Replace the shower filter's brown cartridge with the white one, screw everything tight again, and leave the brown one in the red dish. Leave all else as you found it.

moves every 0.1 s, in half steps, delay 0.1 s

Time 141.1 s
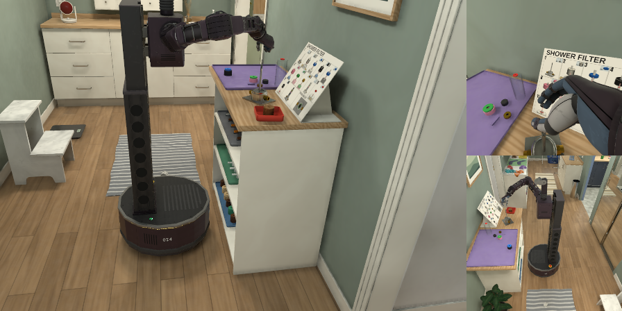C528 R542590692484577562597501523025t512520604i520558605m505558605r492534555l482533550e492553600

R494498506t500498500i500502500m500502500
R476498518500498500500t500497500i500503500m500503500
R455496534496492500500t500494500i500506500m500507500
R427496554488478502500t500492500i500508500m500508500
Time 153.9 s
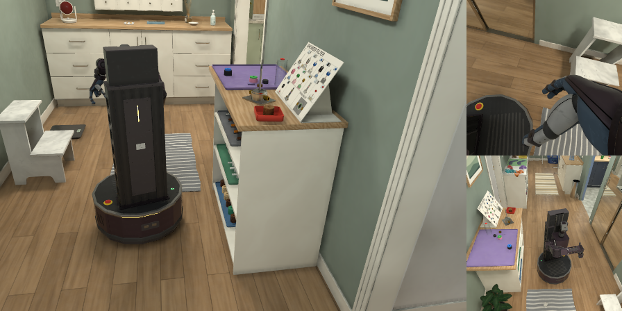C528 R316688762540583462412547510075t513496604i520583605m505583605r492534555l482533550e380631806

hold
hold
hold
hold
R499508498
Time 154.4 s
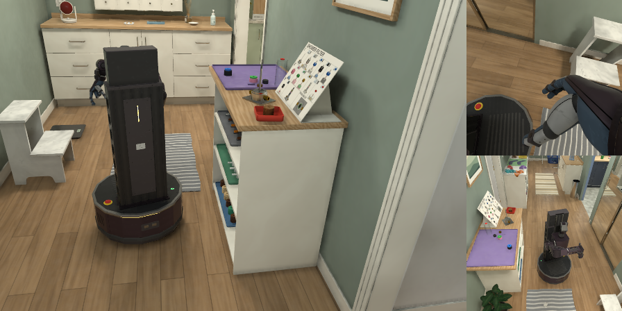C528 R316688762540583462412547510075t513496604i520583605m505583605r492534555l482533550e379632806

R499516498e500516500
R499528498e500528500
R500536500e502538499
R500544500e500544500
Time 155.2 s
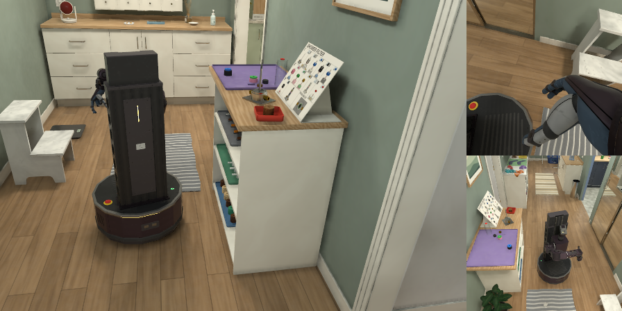C528 R315704762540583462412547510075t513496604i520583605m505583605r492534555l482533550e379646807

R501544497e500544500
R500542500e500544500
R500542500e500544500
R500542500e500544500
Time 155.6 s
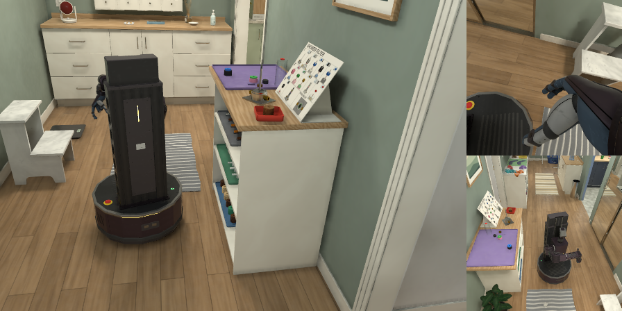C528 R316712762540583462412547510075t513496604i520583605m505583605r492534555l482533550e379655807

R499542498e500542500
R499540498e499540498
R499544498e500542500
R500544500e500544500
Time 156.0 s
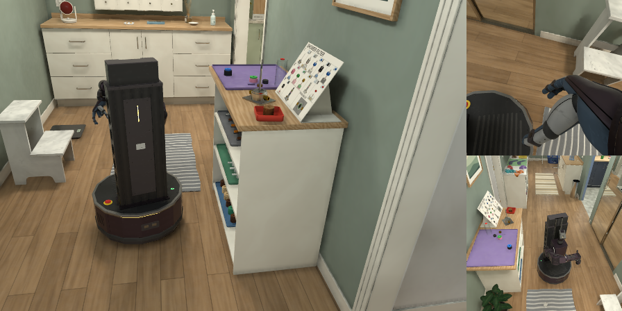C528 R316721762540583462412547510075t513496604i520583605m505583605r492534555l482533550e379663807

R500546500e500546500
R499544498e500546500
R499544498e500546500
R499544498e500544500
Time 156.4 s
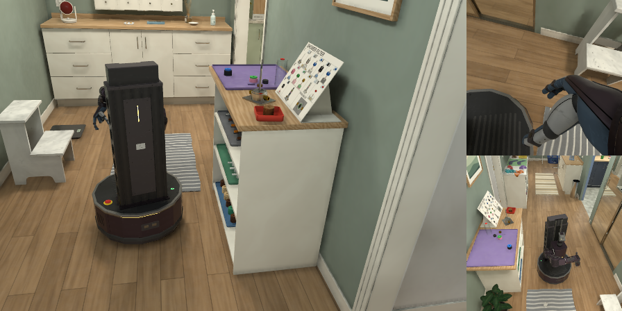C528 R315730762540583462412547510075t513496604i520583605m505583605r492534555l482533550e379673807

R500542500e500542500
R500544500e500542500
R500542500e500542500
R499542498e500542500
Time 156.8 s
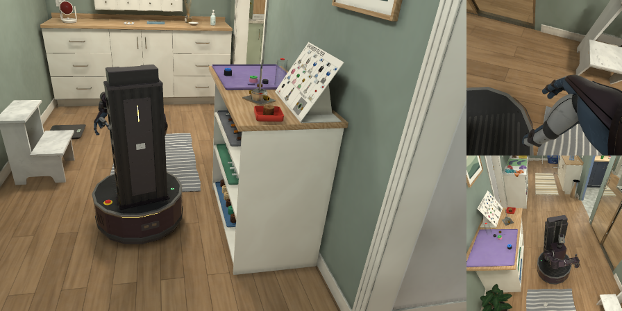C528 R316739762540583462412547510075t513496604i520583605m505583605r492534555l482533550e379681807

R499540498e500542500
R499540498e502542499
R500534500e503540498
R500524500e503530498
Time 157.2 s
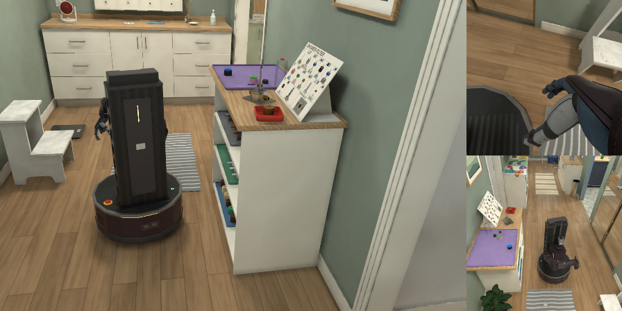C528 R315747762540583462412547510075t513496604i520583605m505583605r492534555l482533550e379689807

Re502516499
R499504498
hold
hold
hold
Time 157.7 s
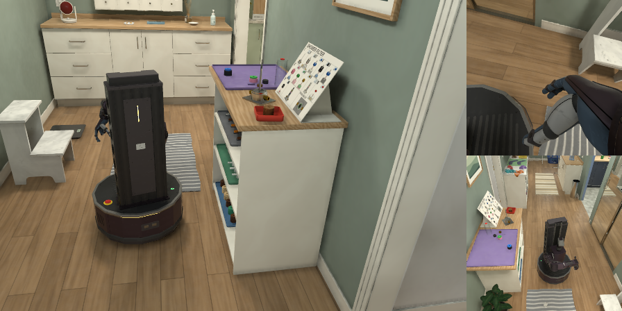C528 R315748762540583462412547510075t513496604i520583605m505583605r492534555l482533550e379691806

R505512520
R508524546503500501500
R515540576505500502500
R521550596510498501500
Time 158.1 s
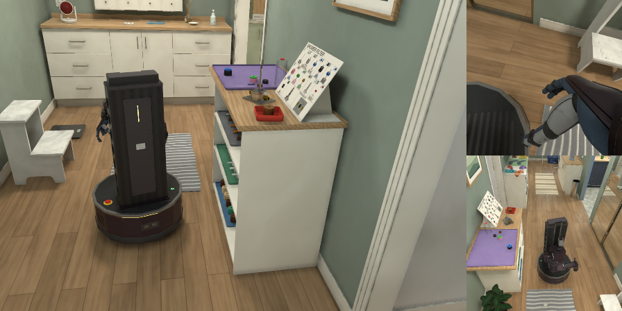C528 R317752770539584463412546511075t513496604i520583605m505583605r492534555l482533550e383695810

R532560606518496504500e549532530
R538564609524494505500e553526525
R542564607532494507500e555518520
R542564605536494507500e552514515
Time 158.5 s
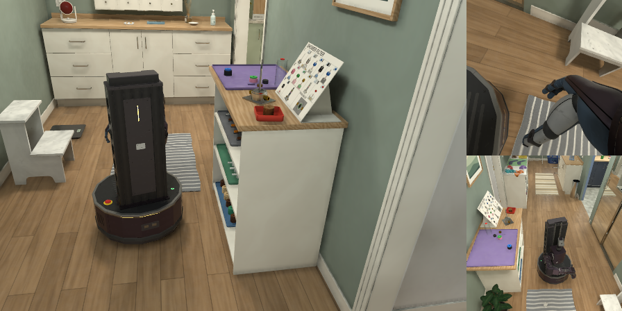C528 R324765792537590477410541515075t513496604i520583605m505583605r492534555l482533550e393701816

R546568603539492508500e552516512
R549572601542492509500
R555578595543492511500
R559578586543492511500
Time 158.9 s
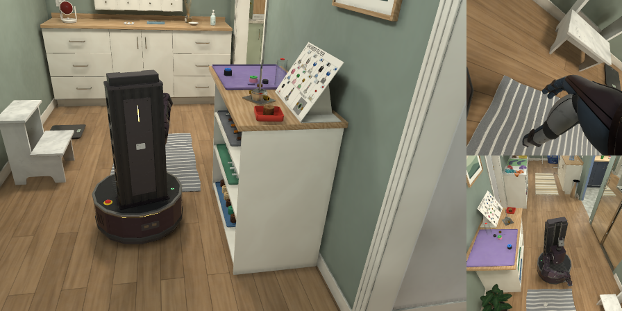C528 R334779814532595504407531520075t513496604i520583605m505583605r492534555l482533550e404706818

R565580580542492509500
R569578578542490509500e571568513
R575582573540490510500e587588509
R583586566540492510500e602610498
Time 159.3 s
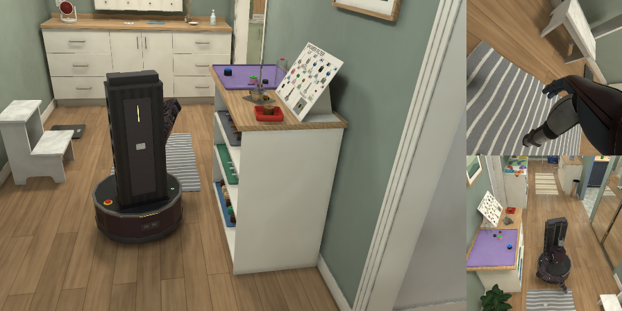C528 R347795831525592532404519520075t513496604i520583605m505583605r492534555l482533550e419718821

R588590559542494509500e601612485
R590590555542494509500
R592592545540492510500
R591592536538492511500
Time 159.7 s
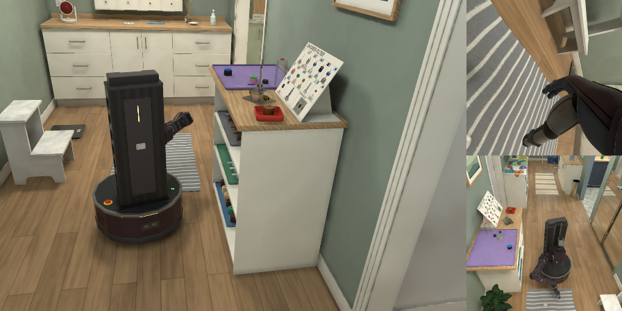C528 R364812843517581556402507519075t513496604i520583605m505583605r492534555l482533550e438738816

R593600523534494508500
R591608511529494507500e550572454
R582610502521496504500e526566465
R567606497515496503500e507562476
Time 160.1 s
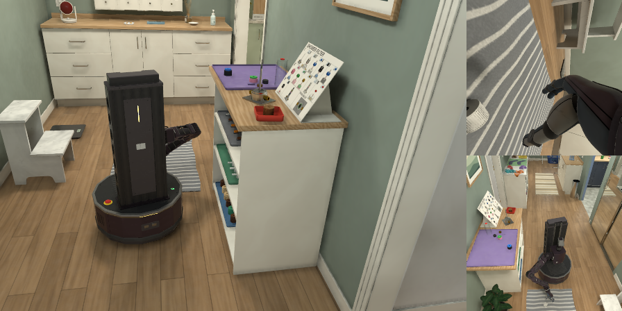C528 R382833846511569571401499516075t513496604i520583605m505583605r492534555l482533550e448753807

R541586495
R519562496
R504534500
hold
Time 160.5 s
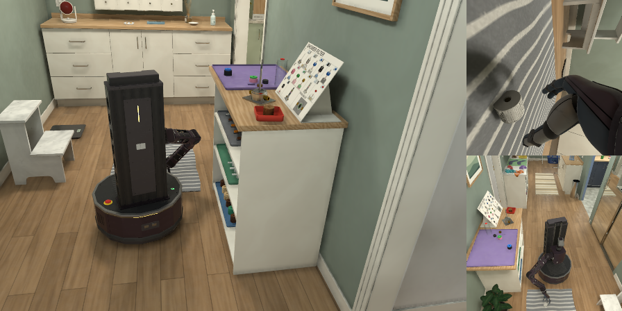C528 R388846846510567574401498515075t513496604i520583605m505583605r492534555l482533550e447761805

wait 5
R501498502
hold
hold
hold
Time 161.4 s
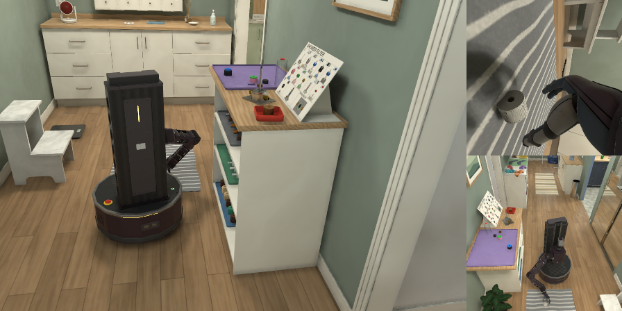C528 R388846846510567574401498515075t513496604i520583605m505583605r492534555l482533550e447761805

R499516498500498500500t500501500i500499500m500499500
R498534497500496500500t500502500i500498500m501500500
R500546496500496500500t500507501i500496501m500497500l500500499
R501544497t499505500i500495500m500495500l501500500
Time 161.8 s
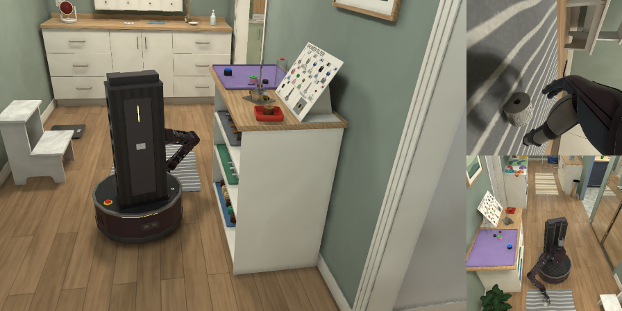C528 R388852846508567574401498513071t513498605i520581605m505582605r492534555l482533550e444765805

R499540498500498500500t499504500i500495500
R499534498t500502500i500499500m500499500
R500526500t500512500i499495500m500494500r500500499l500500498
R500516500t500504500i500497500m500497500r500499500l499500500e486512503
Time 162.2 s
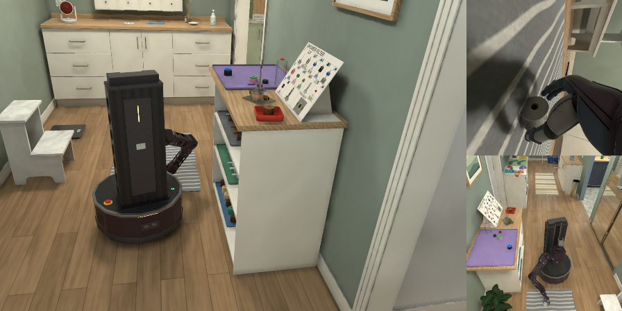C528 R387859846508567574401498512061t513504605i520577606m505578605r492534555l483533550e441770804

R501508502t500512500i499493500m500493500r500500498l500500498
Rt500494500i500502500m500502500r500500501l500500501
hold
hold
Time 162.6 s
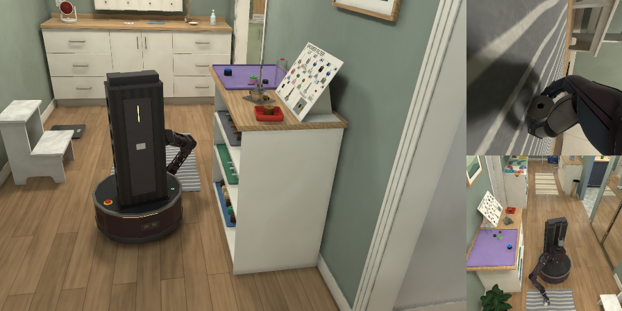C528 R388860846508567574401498512056t513506605i520575606m505575605r492534555l482533550e440771805

Rt500508499i500489500m500488500
Rt500509500i500489500m500488500
Rt500509500i500490500m500488500
Rt500498500i500495500m500499500
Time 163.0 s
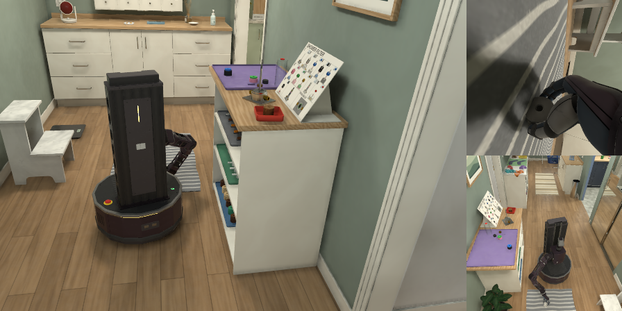C528 R388860846508567574401498512044t513510605i520566606m505566606r492534556l482533550e440771805

Rt500507499i500497499m500497499r500500499l500500499
Rt501517498i500494499m500493498r500500497l500500498
Rt502526495i499491498m500490497l501500498
Rt502523495l501500498
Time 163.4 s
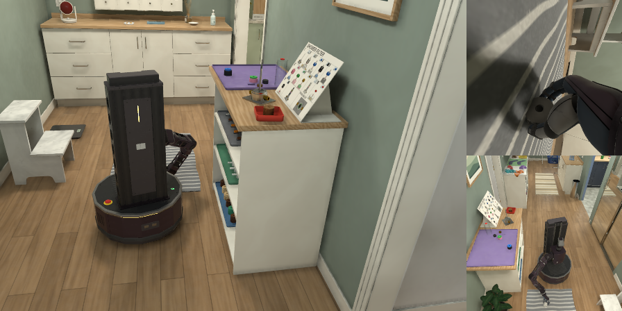C528 R388860846508567574401498512042t513511605i520565605m505566605r492534553l482533548e440771805

Rt502524495i499488498m500487497r500500498l501501498
Rt501523495i499487498r500500498
R500492500r500500498l500500498
R499482498r500500498l500500498
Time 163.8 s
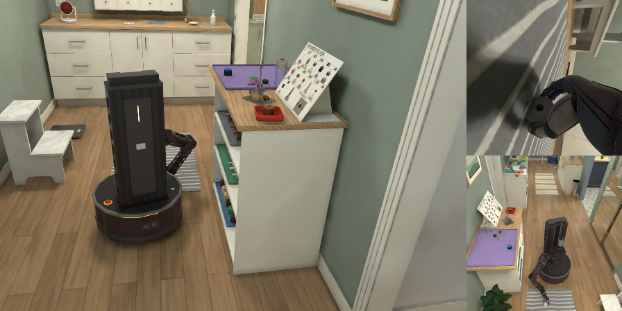C528 R388860846508567574401498512041t513511605i520565605m506566605r492534551l483534546e440770805

R498470501
R499460503r500500498l500500498
R501464502
hold
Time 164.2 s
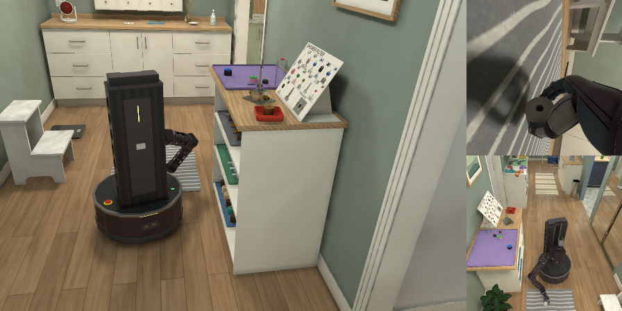C528 R388853846508567574401498512041t513511605i520565605m506565605r492534549l482533544e444766805

Rr500501499l500501499
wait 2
B500500498
Rt502524495r499501499l500501499 B499502493
B497504486
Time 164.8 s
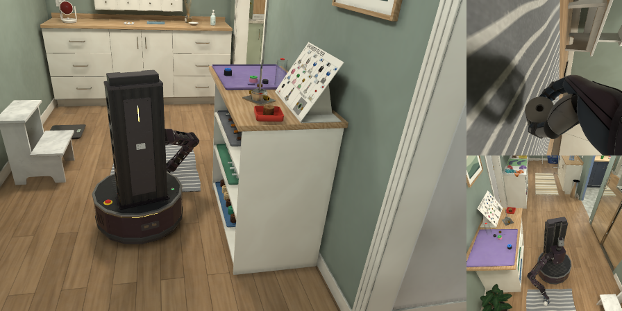C528 R389853846508567574401498513041t513511605i520565605m506565605r492535548l482535543e445766804

B496506479
B495508471
B494510464
B493512457
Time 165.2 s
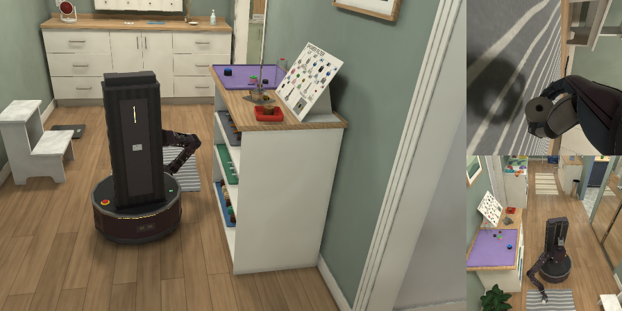C528 R397853841515567573402498521041t513511605i520565605m506565605r491536547l482535543e450766795

B493514450
B492516444
B491517440
B490518434
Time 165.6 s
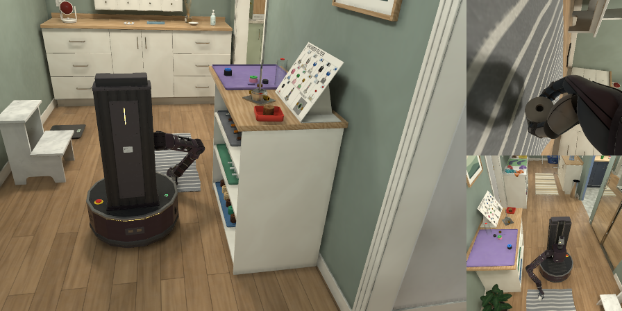C528 R413853829526567570407498537041t513511605i520565605m506565605r491536547l482535543e458766775

B489520429
B488521426
B488522423
B488522421
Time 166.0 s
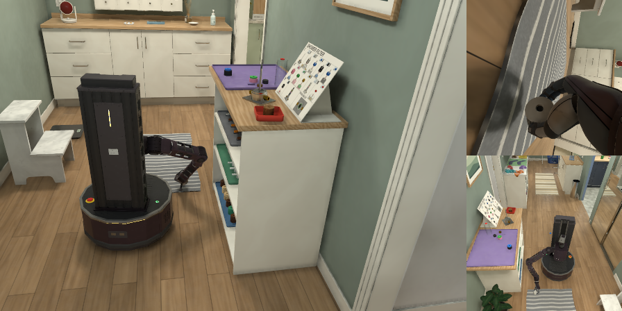C528 R432853810541567562418498557041t513511605i520565605m506565605r491536547l482535543e463766747

B488523418
B488524416
B488524417
B488524417
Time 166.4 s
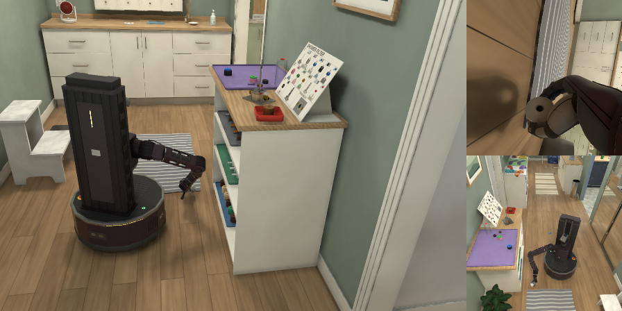C528 R446853784555567550434498575041t513511605i520565605m506565605r491536547l482535543e461766715

B488524417
B488523419
B488522421
B488521424
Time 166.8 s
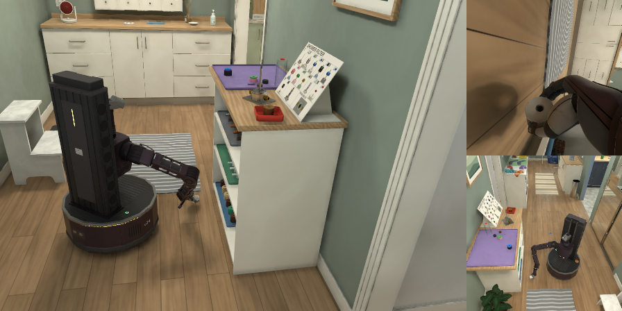C528 R454853755566567535455498589041t513511605i520565605m506565605r491536547l482535543e452766685

B489520427
B490519431
B491518436
B491517442
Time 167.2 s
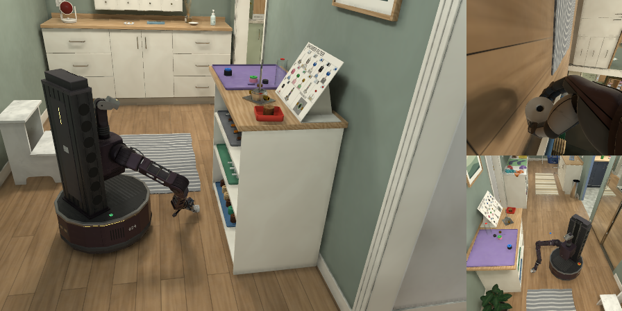C528 R455853730572567520475498597041t513511605i520565605m506565605r491536547l482535543e438766662

B491515447
B492513453
B494511460
B495509466
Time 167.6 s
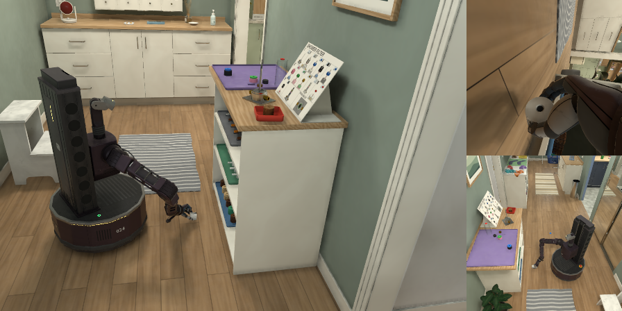C528 R453853712574567510489498599041t513511605i520565605m506565605r491536547l482535543e426766648

B496507474
B497505481
B498504489
hold
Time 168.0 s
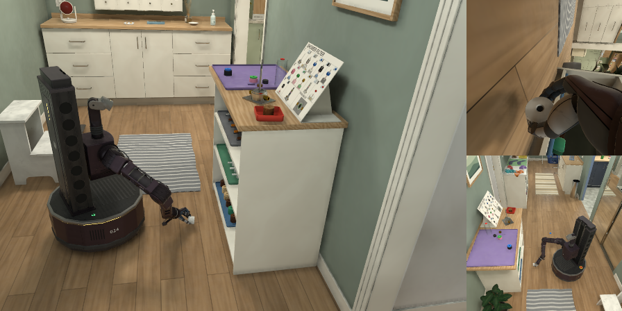C528 R451853705574567505495498600041t513511605i520565605m506565605r491536547l482535543e421766643

hold
hold
hold
R498480485
R496460468502504499500
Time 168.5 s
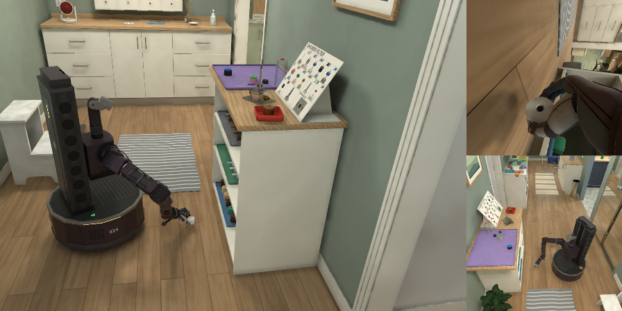C528 R451853705574567505495498600041t513511605i520565605m506565605r491536547l482535543e420765642

R493448438504510495500
R489446415508518493500
R485448396510522490500
R483452388512526489500
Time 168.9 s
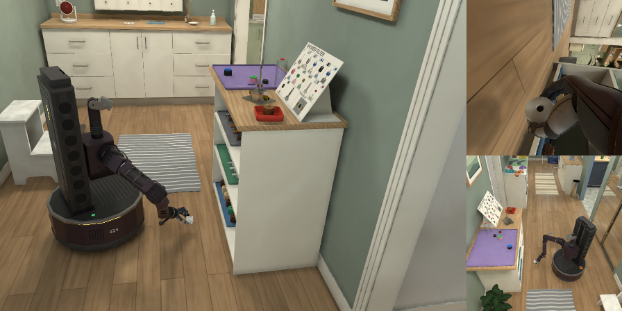C528 R449843692576564501504494600041t513511605i520565605m506565605r491536547l482535543e415757628

R483458388514528488500
R483462388514528488500
R483466388510524490500
R483468388509520491500
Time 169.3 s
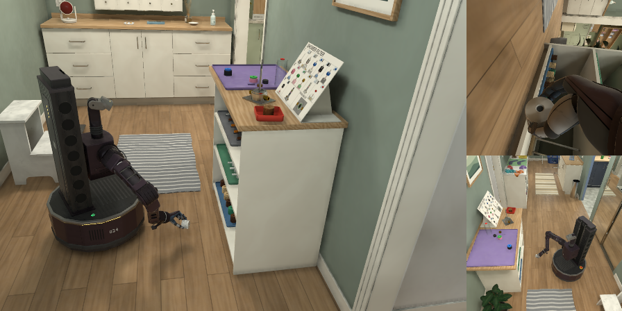C528 R446834669581559492521484597041t513511605i520565605m506565605r491536547l482535543e407749617

R488474408506512494500
R491482434503506496500
R495490466
hold
